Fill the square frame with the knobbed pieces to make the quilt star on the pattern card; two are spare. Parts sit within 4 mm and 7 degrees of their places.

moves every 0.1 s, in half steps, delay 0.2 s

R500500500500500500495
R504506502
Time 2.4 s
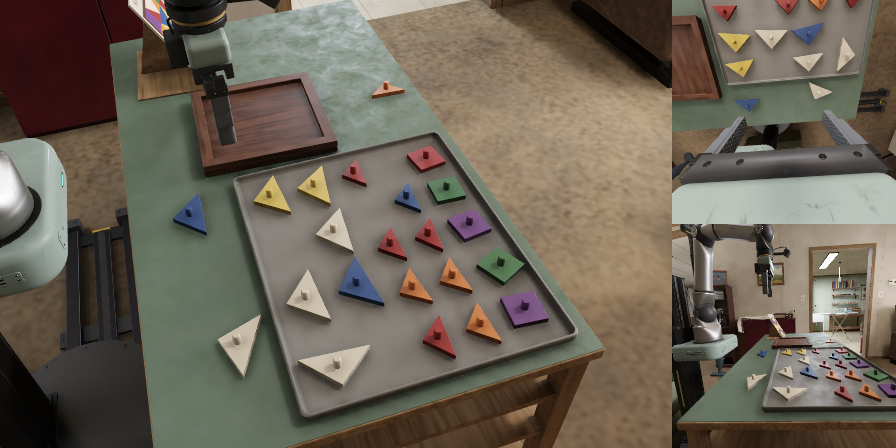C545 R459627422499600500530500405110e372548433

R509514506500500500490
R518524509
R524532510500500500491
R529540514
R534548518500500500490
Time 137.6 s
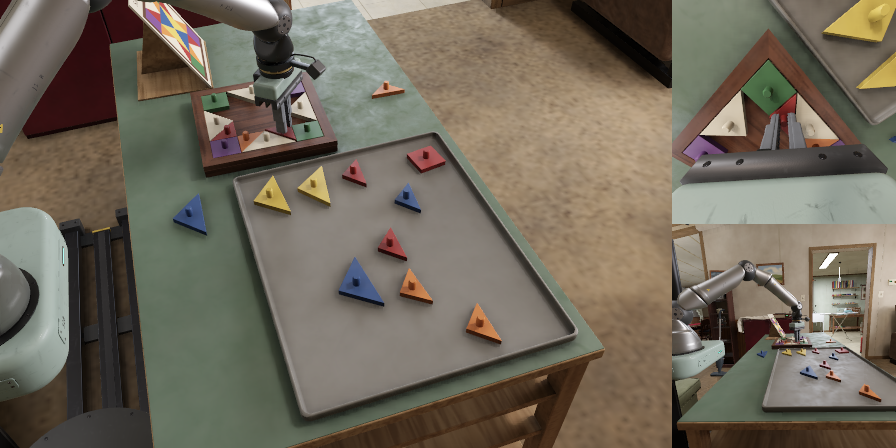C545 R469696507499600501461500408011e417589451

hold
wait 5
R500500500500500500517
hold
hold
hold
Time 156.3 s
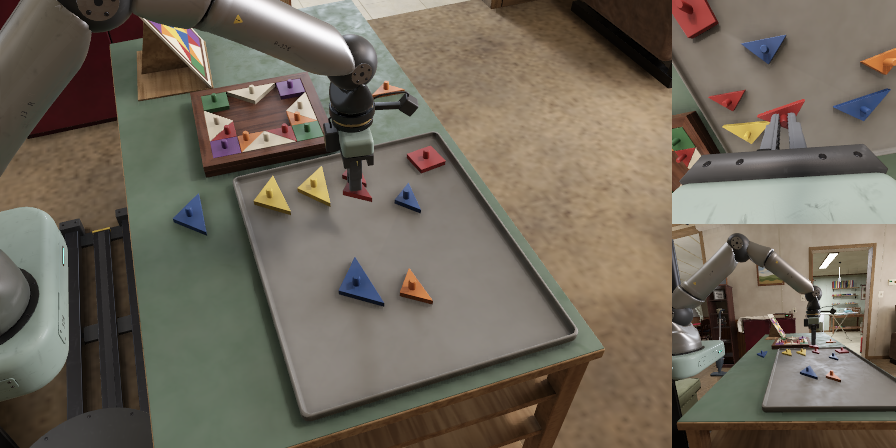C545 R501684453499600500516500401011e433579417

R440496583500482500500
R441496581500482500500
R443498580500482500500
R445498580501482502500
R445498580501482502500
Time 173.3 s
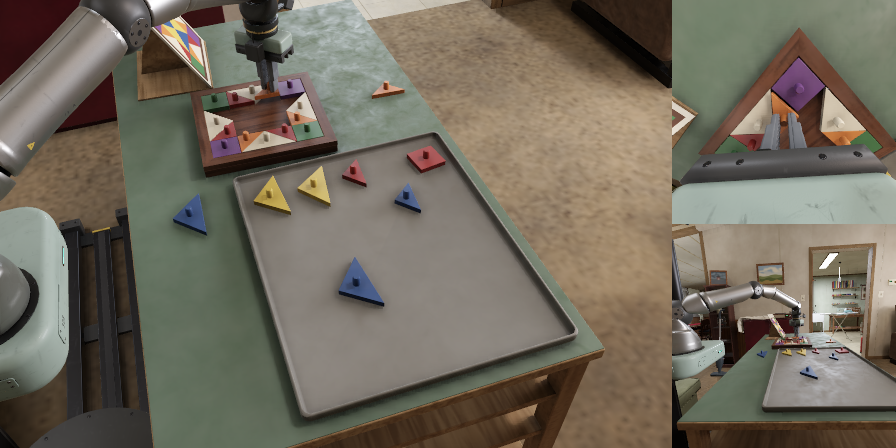C545 R460694540499600499589500454011e419612463

R500504500
R500504500
R500504500
R498506501
R498506501
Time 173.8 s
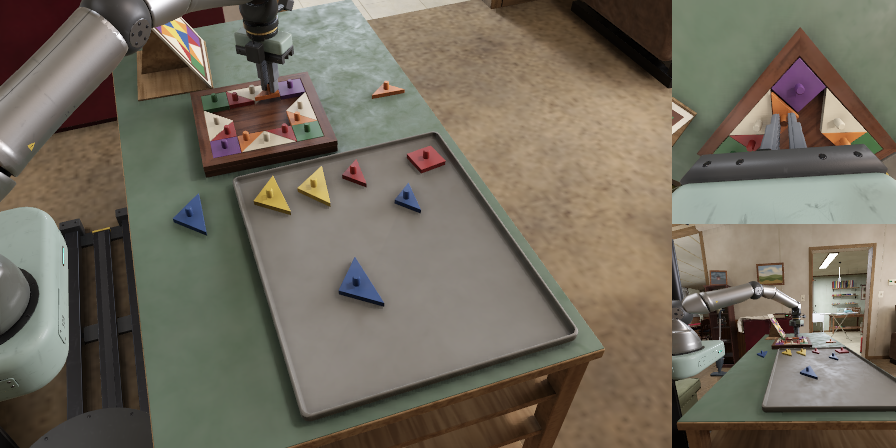C545 R460695540499600499589500455011e419613463

R499506503
R501506504
R501506504
R501504504
R501502502
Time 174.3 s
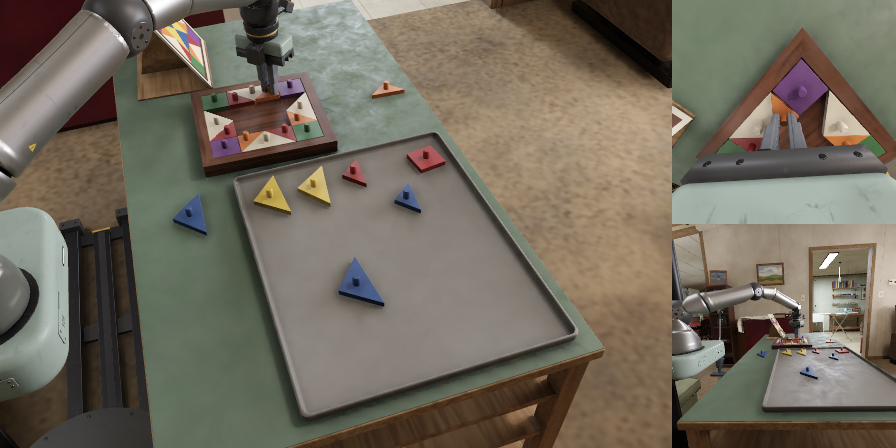C545 R460696541499600499589500455011e419614464

R501502502
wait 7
R500502500
hold
R500500500500500500517
hold
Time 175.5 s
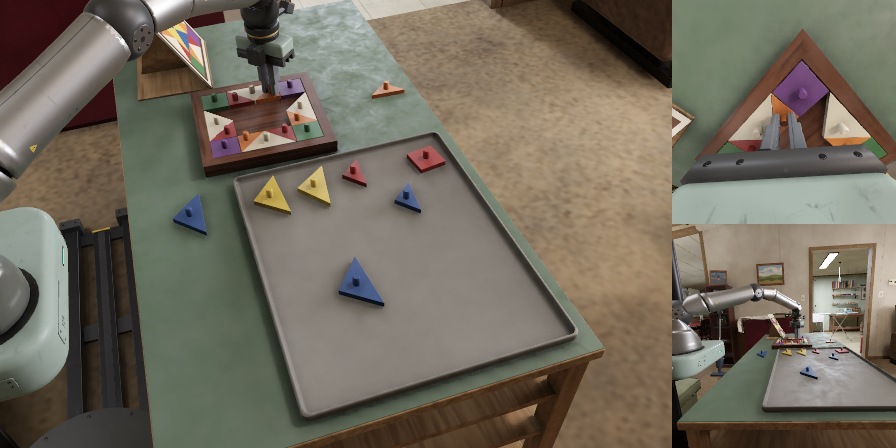C545 R460697541499600499589500455011e419615464

R500500500
hold
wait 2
R500488500
R502476499
R502466496
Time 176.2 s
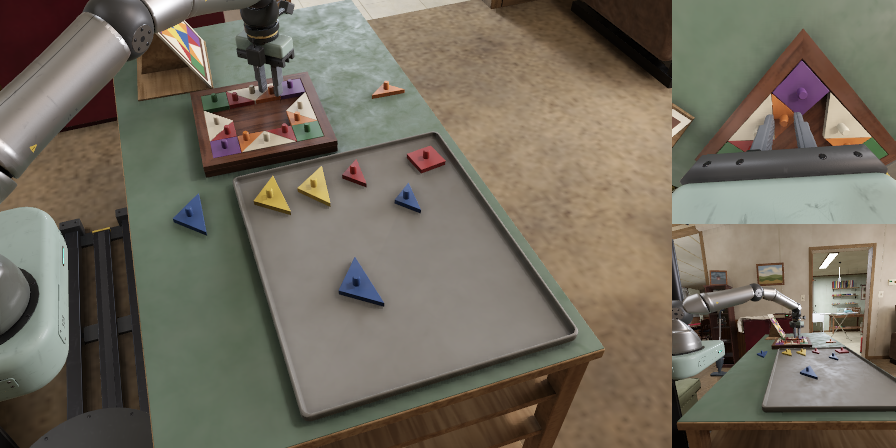C545 R460697541499600499589500455028e419615464

R504462492
R514464478
R526470463
R536478449501502502500
R539484440
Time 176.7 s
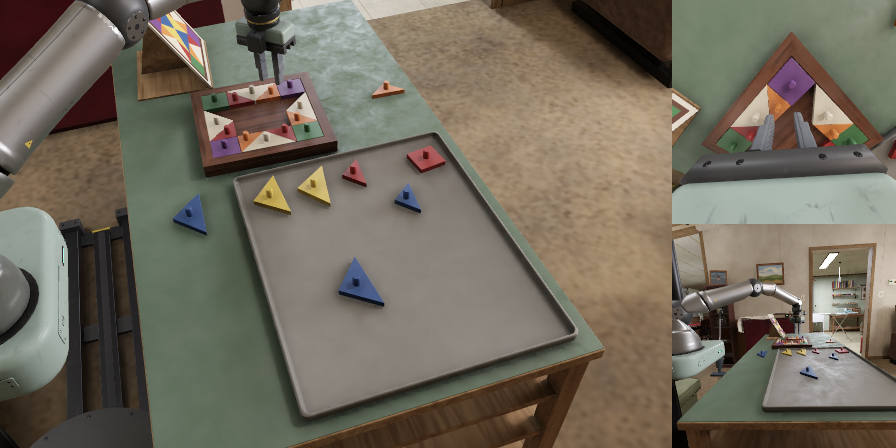C545 R462687538500600499589500455028e419609462

R547492430500504500500
R551498425
R553502421500504500500e531470450
R552502419500504500500
R555502420498504501500
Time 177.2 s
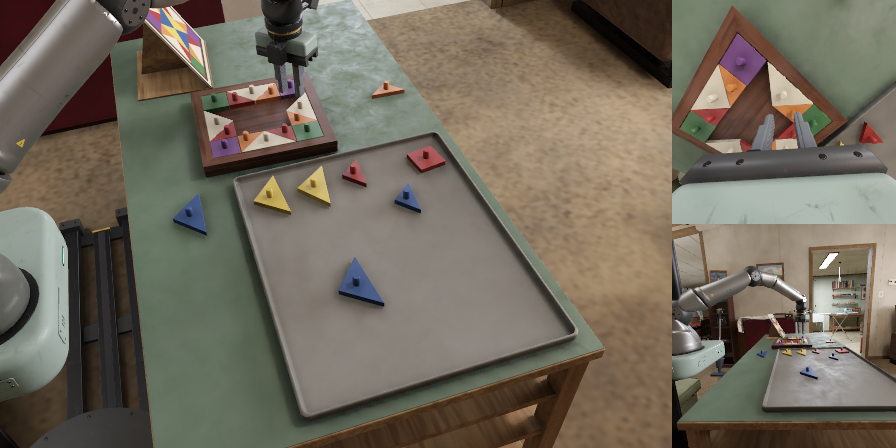C545 R475685520499600500588500452028e425598451

R555502424498504501500
R553502425500504500500
R548500429
R545502434500504500500
R541508439
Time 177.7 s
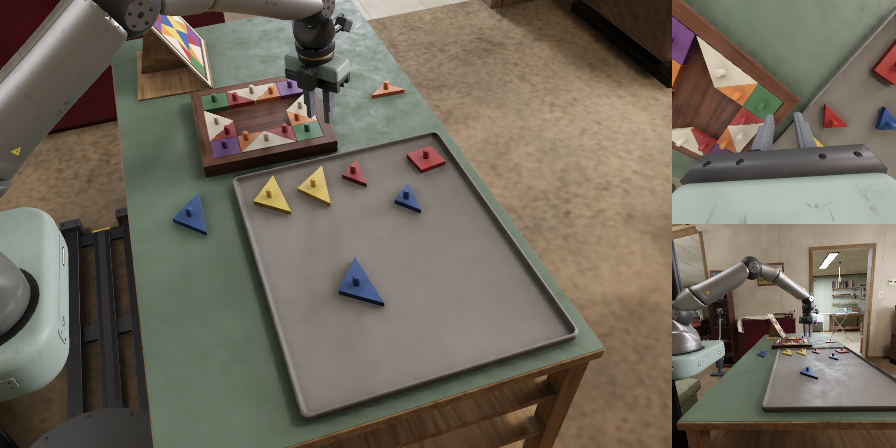C545 R489685498499600500586501449028e432592438

R540512444499502498500
R537516448499502498500
R530524455500502500500
R524528464
R514534478
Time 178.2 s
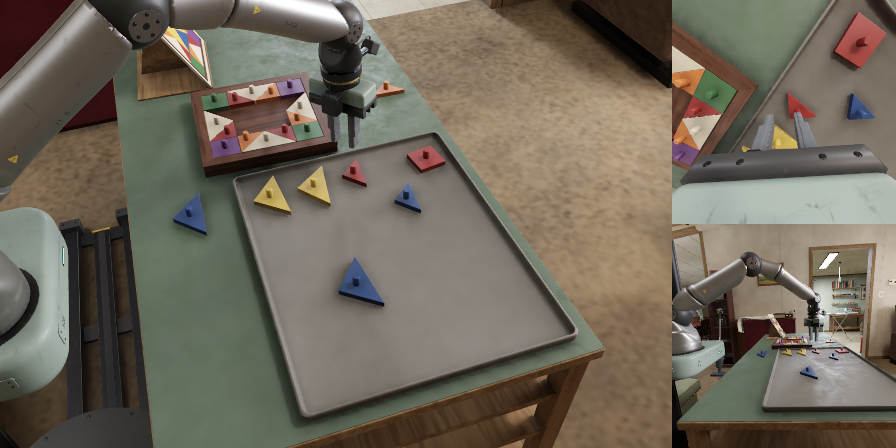C545 R500688482499600499585500447028e437591430

R507536488
R501532494
R499528498
R500524500
R498516501
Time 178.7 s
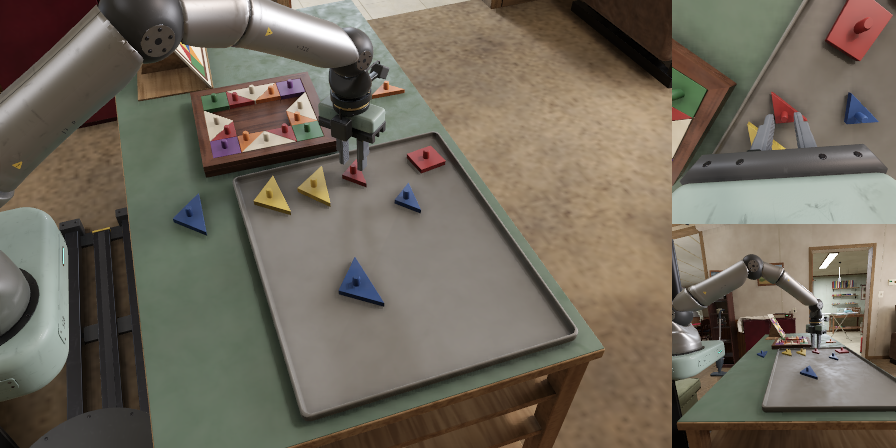C545 R503697478499600500585500447028e441595428

R500508500
hold
R500500500
R498500501500500500472
hold
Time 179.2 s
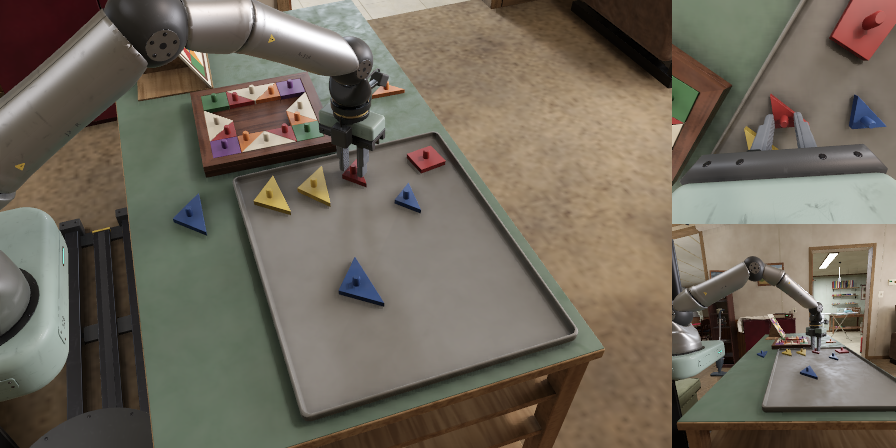C545 R503700478499600499585500447028e442597428

R500500500
hold
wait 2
R500490500
R502480499
R502472499500504500500
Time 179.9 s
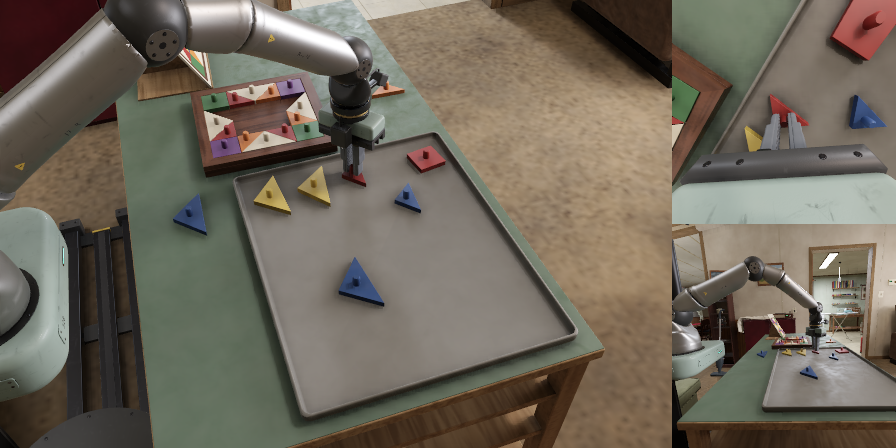C545 R502700478499600499585500447011e441597428

R500466500500508500500
R496460498500518500500
R491458497500528500500
R482462495498534501500
R474470491498534501500
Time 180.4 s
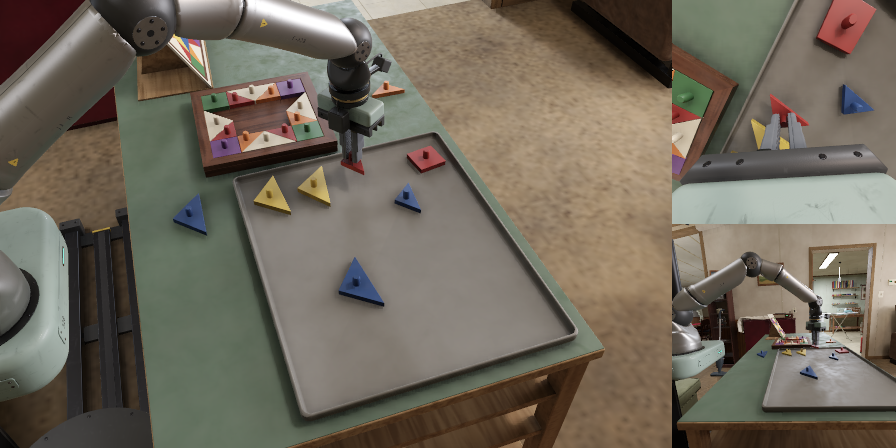C545 R502691477499600500579500438011e439592427

R469478490500534500500
R467486491500536500500
R468492492500536500500
R473496492500534500500
R476498492501534502500
